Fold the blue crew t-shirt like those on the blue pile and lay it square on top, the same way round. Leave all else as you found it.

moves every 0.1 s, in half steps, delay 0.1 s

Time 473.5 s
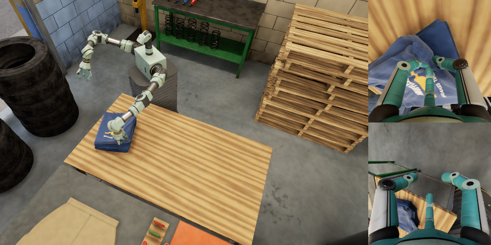C553 R294846628469589466561547564056t500464647i531518646m469518647e315802719 L395880486501599510494510401004t500514645i504494642m493496642e438817536

L501496489492500502500
L501498489492500502500
L501498491492500500500
L501498491492500500500
L501496491492500500500
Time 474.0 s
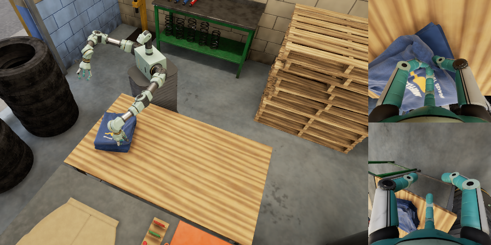C553 R294846628469589466561547564056t500464647i531518646m469518647e315802719 L395880483501600505493505400003t500514645i504494642m493496642e437817536

L501496491492500500500
hold
L501498497
hold
hold
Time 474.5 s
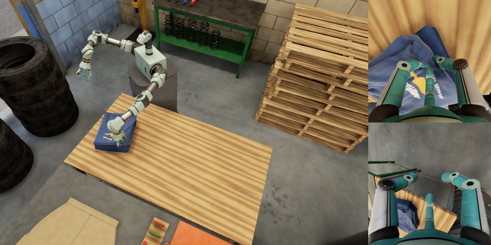C553 R294846628469589466561547564056t500464647i531518646m469518647e315802719 L394880481501600502493502400003t500514645i504494642m492496642e437817536

hold
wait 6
L501498504498498501500
L498498501496498501500
L496498499
L495500497494500502500
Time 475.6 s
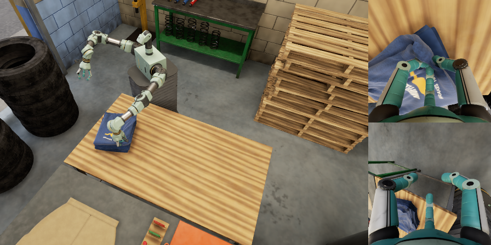C553 R294846628469589466561547564056t500464647i531518646m469518647e315802719 L394880481501600501494501400003t500514645i504494642m492496642e437817536

L495500497
L496500499494500502500
L498498501
L499498503
hold
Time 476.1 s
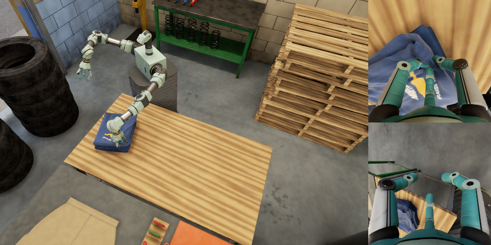C553 R294846628469589466561547564056t500464647i531518646m469518647e315802719 L393880479500600498494498400003t500514645i504495642m492496642e436818536

hold
hold
hold
Lt500498497i498504499m503501500
Lt500524503i511497504m493495504
Lt500524503i511497504m493495504
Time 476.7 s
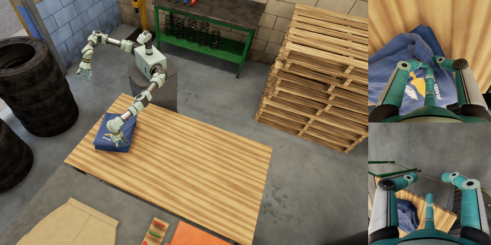C553 R294846628469589466561547564056t500464647i531518646m469518647e315802719 L392880479500600498494498400006t500517645i505494643m492496643e436818537

Lt500525502
Lt500524499
hold
Lt500510499
hold
